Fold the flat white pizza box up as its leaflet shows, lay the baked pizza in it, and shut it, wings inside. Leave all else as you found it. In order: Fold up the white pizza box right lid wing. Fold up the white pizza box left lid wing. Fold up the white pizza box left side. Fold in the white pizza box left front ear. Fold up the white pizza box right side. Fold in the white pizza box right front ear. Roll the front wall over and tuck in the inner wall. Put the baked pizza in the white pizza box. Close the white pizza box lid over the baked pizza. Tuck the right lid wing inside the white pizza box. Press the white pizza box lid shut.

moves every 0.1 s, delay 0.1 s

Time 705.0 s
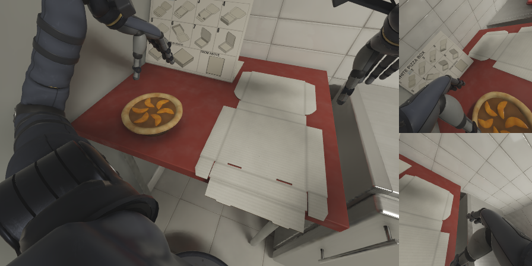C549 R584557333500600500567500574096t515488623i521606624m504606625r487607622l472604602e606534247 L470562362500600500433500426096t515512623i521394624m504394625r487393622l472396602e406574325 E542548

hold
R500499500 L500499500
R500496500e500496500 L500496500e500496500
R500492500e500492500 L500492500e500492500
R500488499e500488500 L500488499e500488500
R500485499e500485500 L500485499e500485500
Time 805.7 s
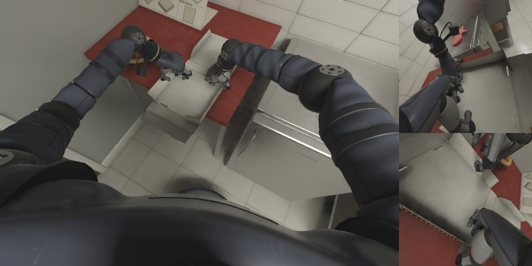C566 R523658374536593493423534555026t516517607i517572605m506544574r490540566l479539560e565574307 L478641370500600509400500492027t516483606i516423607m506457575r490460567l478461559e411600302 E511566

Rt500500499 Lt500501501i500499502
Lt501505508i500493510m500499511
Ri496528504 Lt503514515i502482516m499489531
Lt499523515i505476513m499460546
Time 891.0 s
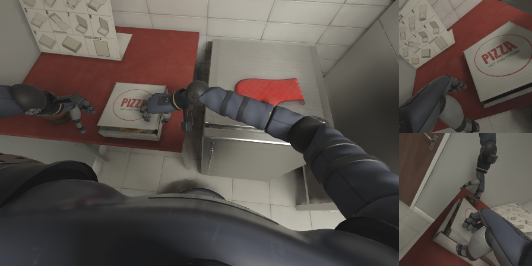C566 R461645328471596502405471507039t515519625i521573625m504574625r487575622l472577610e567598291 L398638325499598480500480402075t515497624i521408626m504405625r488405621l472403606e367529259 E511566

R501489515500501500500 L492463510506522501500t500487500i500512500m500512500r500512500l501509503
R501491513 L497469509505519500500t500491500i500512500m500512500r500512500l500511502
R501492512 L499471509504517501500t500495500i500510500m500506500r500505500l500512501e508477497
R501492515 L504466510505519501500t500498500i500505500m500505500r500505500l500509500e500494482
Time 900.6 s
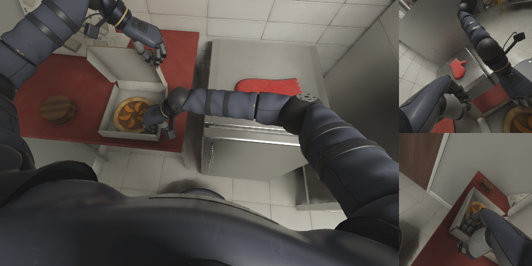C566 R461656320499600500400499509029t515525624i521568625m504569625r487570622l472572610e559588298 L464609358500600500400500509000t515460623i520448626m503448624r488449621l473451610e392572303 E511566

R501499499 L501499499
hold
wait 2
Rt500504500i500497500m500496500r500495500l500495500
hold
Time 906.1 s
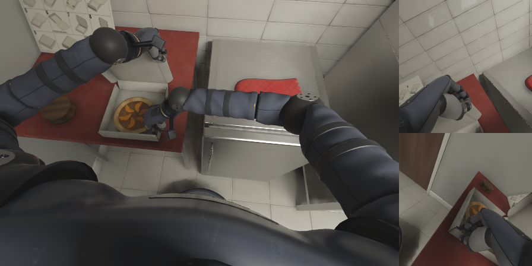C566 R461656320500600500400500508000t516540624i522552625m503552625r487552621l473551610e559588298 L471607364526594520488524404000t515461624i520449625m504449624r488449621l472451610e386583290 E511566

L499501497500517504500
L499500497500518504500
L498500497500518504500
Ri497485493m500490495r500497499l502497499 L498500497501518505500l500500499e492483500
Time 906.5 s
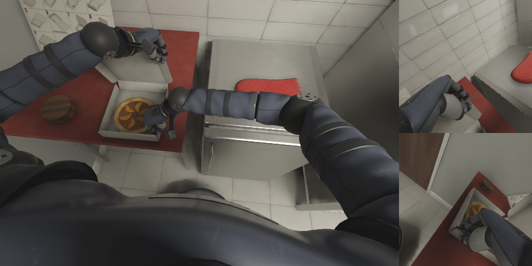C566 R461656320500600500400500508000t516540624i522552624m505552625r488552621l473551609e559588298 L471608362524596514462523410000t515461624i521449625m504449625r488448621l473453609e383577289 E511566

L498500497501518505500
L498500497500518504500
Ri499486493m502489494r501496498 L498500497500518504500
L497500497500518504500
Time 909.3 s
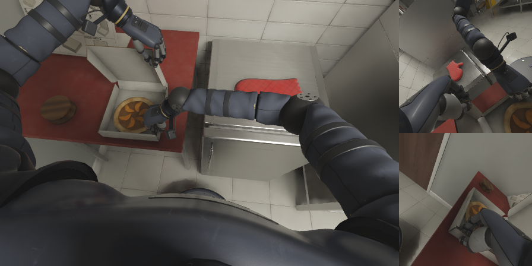C566 R461656320500600500400500508002t515537624i521554625m506554626r488554621l472553610e559588298 L464609358498600500401498517000t515460624i521448625m504448625r488449621l473452608e393572305 E511566

R500500499500500500500t500490500i500511500m500512500r500508500l500514500
Rt500483500i500517500m499514499r500518500l501521500
Ri500515500m499512499r500516500l500516500
Ri500509501m499510500r500510500l501509499
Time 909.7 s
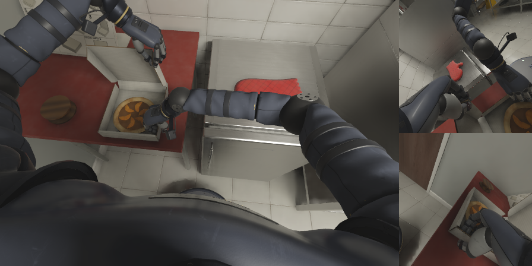C566 R461656320500600500400500508032t515523624i521570625m505568625r488570621l473572610e559588298 L464609358498600500401498517000t515460624i521448625m504448625r488449621l473452608e393572305 E511566

Rr500504500l500505499
L500499499500501501500
hold
hold
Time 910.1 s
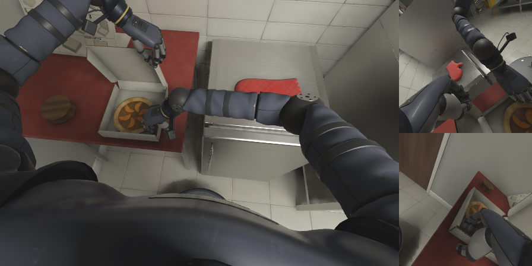C566 R461656320500600500400500508040t515519624i521574626m505574625r488574621l473576609e559588298 L464609358498600500402498518000t515460624i521448625m504448625r488449621l473452608e394572305 E511566

L500500500
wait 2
R499490500e501502499
R499480499e503503498
R499475499500501500500e503504497
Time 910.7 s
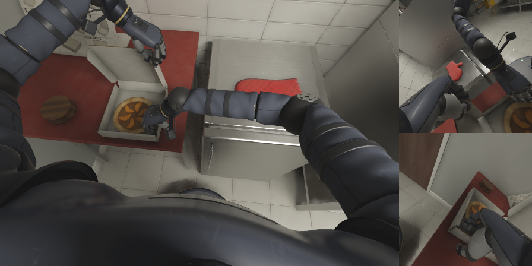C566 R461655320500600500400500508040t515519624i521574626m505574625r488574621l473577609e560588298 L464609358498600500402498518000t515460624i521448625m504448625r488449621l473452608e394572305 E511566

R502477499e505504497
R521484499e521502497 Lt504472486m501507496r500501500l500499501
R541493500
R553497502
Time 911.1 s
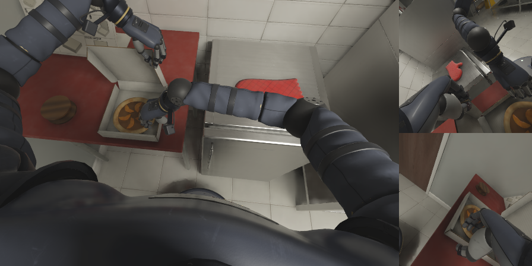C566 R467646320500600501400500509040t515519624i521574626m505574625r488574621l473577609e570590296 L464609358498600500402498518000t515460624i521448625m505448625r488449621l473451609e394572305 E511566

R553498503 L501500498501500500500
R548496513499500502500 L499505487507500500500
R541494525500500505500 L496510476513501499500
R532491537500500508500 L495513471516502499500i498521490r501503499l500501500
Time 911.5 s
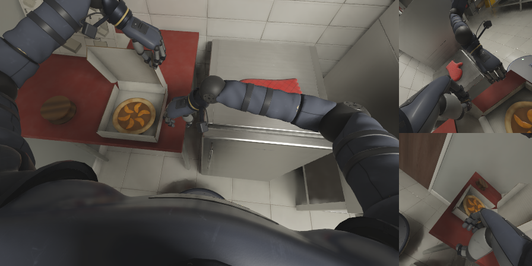C566 R487644324497600500400497509040t515519624i521574626m505574625r488574621l473577609e586588291 L463611355498600507402497517000t516460624i521448626m505449624r488449621l473451609e388572299 E511566

R524490544501500510500 L496514472516502499500
R520490548501500510500 L497516473515501499500
R519492546501500509500 L497517474515501498500
R511495529501500506500 L497517476515501498500
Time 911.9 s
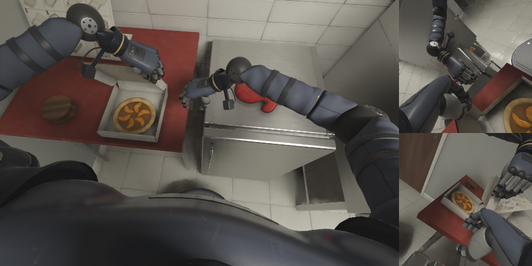C566 R497640340485599501402485509040t515519624i521574626m505574625r488574621l473577609e589588291 L462616346499596527402494518000t516460624i521448626m505449624r488450621l473452609e380571289 E511566

R501498510500500503500 L497517477515500498500
R484498503500500502500e489499506 L497518478515500498500
R470496506501500503500e480495512 L497518479514500499500
R462496508501500503500e473496513 L497519481513499498500
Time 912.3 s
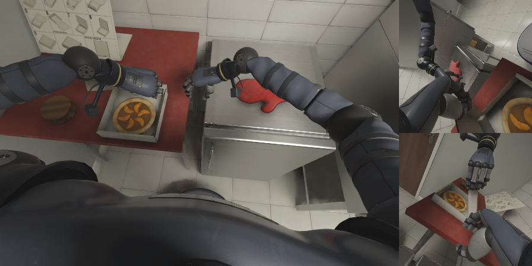C566 R497639348478598501403478509040t515519624i521574626m505574625r488574621l473577609e586589292 L461623337502588548402493517000t516460624i521448626m505449624r488451621l473452609e372565277 E511566

R461496509501501503500e470499511 L497519483513499498500
R463497508500500503500e469501508 L498519484513500498500
R465497507500500503500e468501506 L499518484513500498500
R465500504501500502500e469500505 L500519485513500498500
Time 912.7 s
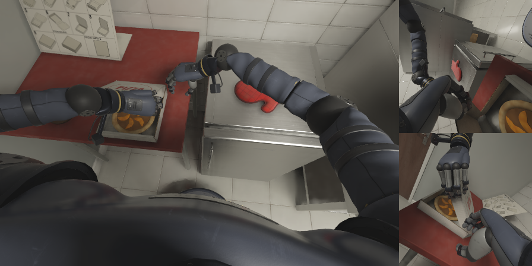C566 R479637352473596502404473509040t515519624i521574626m505574625r488574621l473577609e570588297 L460631329504575566401493514000t516460624i521448626m505449624r488451620l473452609e369563269 E511566

R466503501501500502500e472497505 L500518487512500498500
R472505498e478494505 L499511492t502472486m500506497
R479505497e484493504 L500504497
R486507496 L500500500501500500500
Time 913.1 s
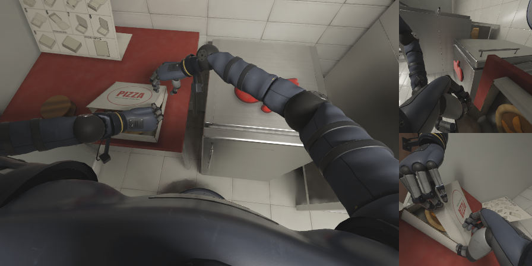C566 R466638352471596502405471509040t515519624i521574626m505574625r488574621l473577609e560586300 L460637325506566575401494513000t516460624i521448626m505449624r488451621l473452609e369567264 E511566

R491509495
R496506496 L500500500
R498502497
Ri501502500
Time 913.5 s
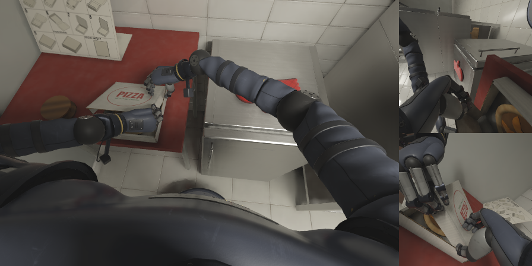C566 R462641351471596503405471509039t515519624i520573625m505574625r488574621l473577609e557587299 L460637325506566575401494513000t516460624i521448626m505449624r488451621l473452609e368567264 E511566

hold
Lt501478490i498516492m500504498
Ri501503500 Lt500492498i499506498m500501500r500501500
Lt500501500i499499500m500499500r500499500l500499500
Ri502503500 Lt499502500i499498500m500498500r500497500l500498500
Ri502502501 L500500501t500503500i500496500m500496500r500496500l500496500
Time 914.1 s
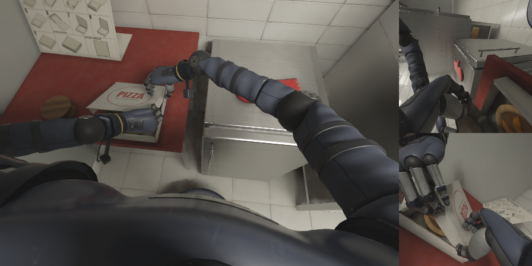C566 R462641351470596503405470509040t515519624i521574625m505574625r488574621l473577609e557587299 L460637325506566575401494513000t517462624i521447626m505448625r488450621l473452609e368567264 E511566

Lt499503500i500495500m500496500r500495500l499495500
Lt499512499i500485500m500488500r500486501l499481500
Lt499517500i499485500m500482501r500481501l499478501
Ri499500500 Lt499513500i500486499m499484501
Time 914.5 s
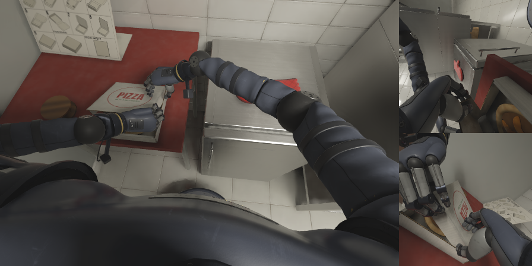C566 R462641351471596503405471509041t515519624i522576626m505574625r488574621l473577609e557587299 L460637325506566575401494513017t516470624i522437626m505439624r488440621l472439609e369568264 E511566

Ri499499500 Lr499490500l501490500
Lt499502500i500496500l501495499
Lm500499500
Ri500499500 Lr500499500
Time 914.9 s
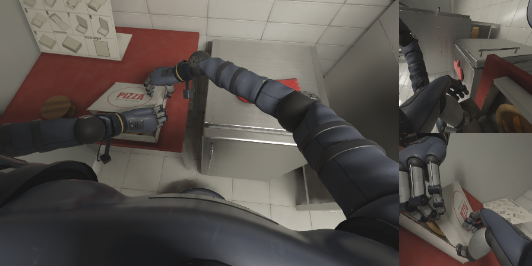C566 R462641350471596502405471509041t515519624i521575626m505574625r488574621l473577609e557587299 L460637325506566575401494513038t515480624i521426625m504427625r488427621l473425610e369568264 E511566

Ri500498500
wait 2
Lt500501501
Ri500498499
hold
Lt500499500
L500500500
Ri499500500
hold
L500499498499500500500
Ri500501500 L499494488495499501500
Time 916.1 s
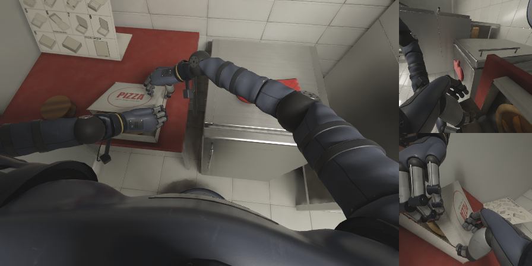C566 R462641351471596502405471509040t515519624i520573625m505574625r488574621l473577609e557587299 L460637325506566575401494513039t515480625i521426626m504426625r488426621l473424609e369567264 E511566

L497487477490499502500
L495480474485499502500
L494475476481499503500
R500501498 L493474485481498503500
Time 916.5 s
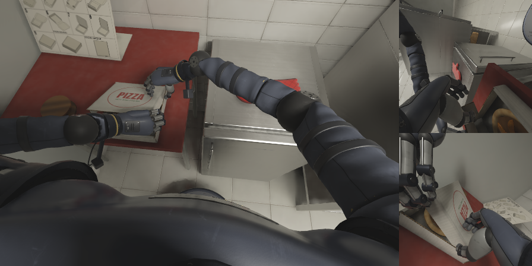C566 R462641351471596502405471509040t515519624i520574625m505574625r488574621l473577609e557587299 L459633317504575566401494513039t515480625i521426626m504426625r488426621l473424609e367558266 E511566

R500504495500501500500 L493477494482498502500
R499505493 L493479500483498501500
R499506492i501500500 L487478503484495499500
R499507491i501499501 L476477506484489497500
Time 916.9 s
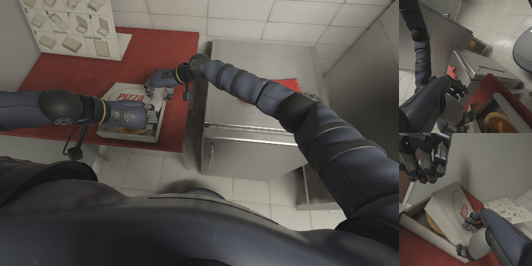C566 R462642348471596503405471510040t515519624i520574625m505574625r488574621l473577609e559588298 L455622312499591541401494512039t515480625i521426626m504426625r488426621l473424609e366543265 E511566

R499509491 L465479512485482495500e503450485
R499509491 L458483516489477493500e504457477
R499510492 L453486518492475492500
R499510493 L451488518493474491500
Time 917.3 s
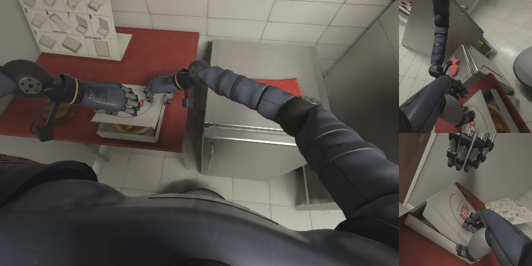C566 R461646345471596503405471510040t515519624i521574626m505574625r488574621l473577609e559591297 L439614317499597524401502485039t515480625i521426626m504426625r488426621l473424609e367525256 E511566

R499509494 L459490515494478493500
R500509496 L478495508497488496500
R500509497i500500499 L494499502499496499500
R500508498 L501500500
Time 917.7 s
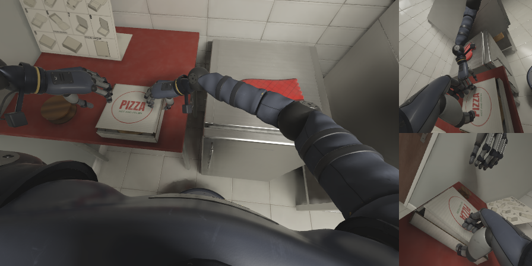C566 R461650343471596503405471510040t515519624i521574626m505574625r488574621l473577609e560593295 L426611322502598517409509461039t515480625i521426626m504426625r488426621l473424609e368523250 E511566

R500507498
R500507499m499500500
R500506499m499499500
hold
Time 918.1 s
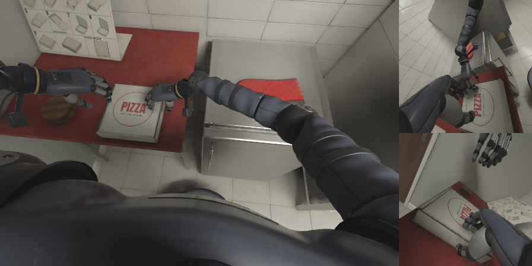C566 R461653342471596503405470510040t515519624i521574625m504575625r488574621l473577609e558594294 L426611322502598517409509460039t515480625i521426626m504426625r488426621l473424609e368522250 E511566

hold
R501503500
hold
R501502500m501499501
R501500500
R501497500
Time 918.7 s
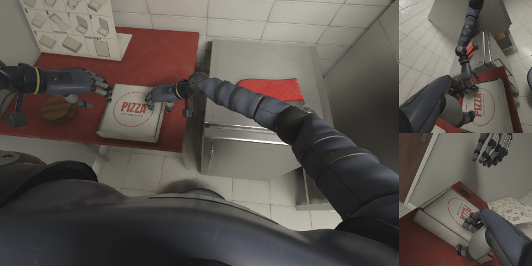C566 R461653342470595503405470510040t515519624i521574625m504574625r488574621l473577609e559594294 L426611322502598517409508460039t515480625i521426626m504426625r488426621l473424609e368522250 E511566

R501494499e504493505
R500491499
R500489500
R500490500m500501499
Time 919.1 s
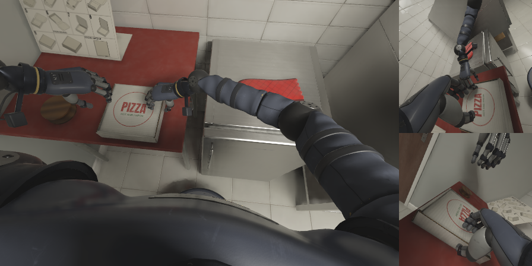C566 R461650342471596503405471510040t515519624i521574625m504573626r488574621l473577609e560592296 L426611322502599517409508460039t515480625i521426626m504426625r488426621l473424609e368522250 E511566

hold
Rm500501500
hold
hold
R509483495
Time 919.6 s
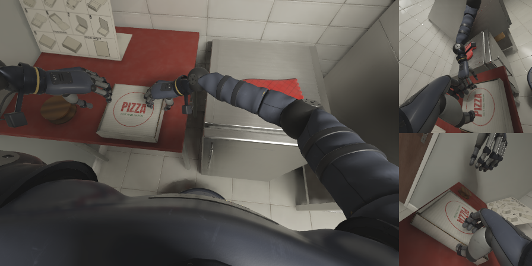C566 R461648342471596503405471510040t515519624i521574625m504575625r488574621l473577609e561591296 L426611322502599517409508460039t515480625i521426626m504426625r488426621l473424609e368522250 E511566

R518467490
R526463486
R529468482e542478503
R532470480
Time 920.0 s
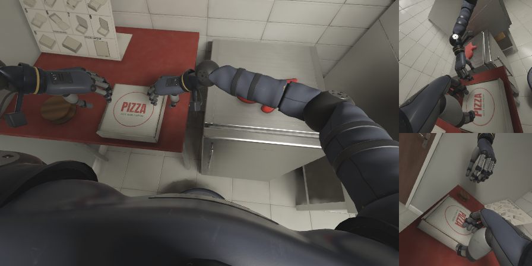C566 R469636337471596503405471510040t515519624i521574625m504575625r488574621l473577609e572585298 L426611322502599517409509460039t515480625i521426626m504426625r488426621l473424609e368522250 E511566

R533471479
R533472478
R531475479
R520484486
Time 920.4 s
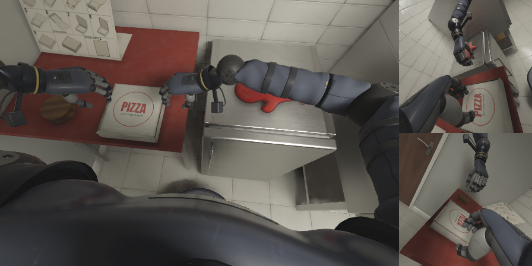C566 R484622327471596503405471510040t515519624i521574625m504575625r488574621l473577609e594575295 L426610322502599517409509460039t515480625i521426626m504426625r488426621l473424609e368522250 E511566

R508494495
hold
hold
hold
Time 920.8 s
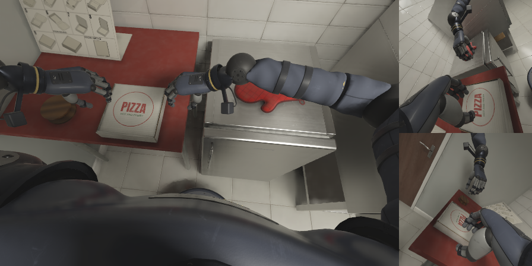C566 R486621326471596503405471510040t515519624i521574625m504575625r488574621l473577609e596574294 L426610322502599517409508460039t515480625i521426626m504426625r488426621l473424609e368522250 E511566

hold
hold
hold
hold
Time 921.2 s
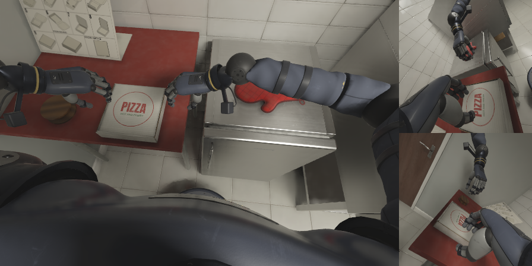C566 R486621326471596503405471510040t515519624i521574625m504575625r488574621l473577609e596575294 L426610322502598517409508460039t515480625i521426626m504426625r488426621l473424609e368522250 E511566

hold
hold
hold
hold
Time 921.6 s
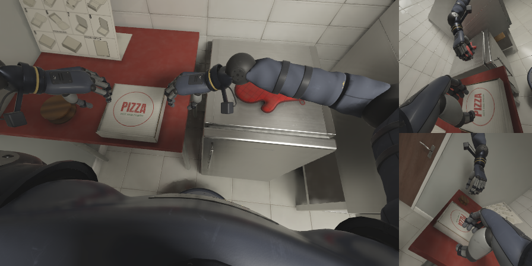C566 R486621326471596503405471510040t515519624i521574625m504575625r488574621l473577609e596575294 L426610322502599517409508460039t515480625i521426626m504426625r488426621l473424609e368522250 E511566

hold
hold
hold
hold
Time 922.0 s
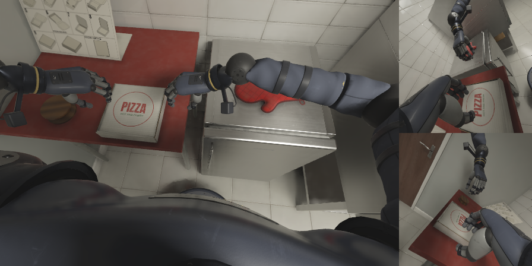C566 R486621326471596503405471510040t515519624i521574625m504575625r488574621l473577609e596575294 L426610322502599517409508460039t515480625i521426626m504426625r488426621l473424609e368522250 E511566

hold
hold
hold
hold
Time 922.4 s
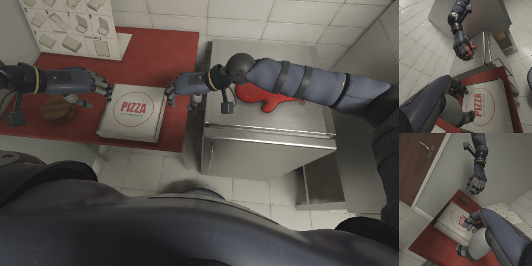C566 R486621326471596503405471510040t515519624i521574625m504575625r488574621l473577609e596575294 L426610322502599517409508460039t515480625i521426626m504426625r488426621l473424609e368522250 E511566

done
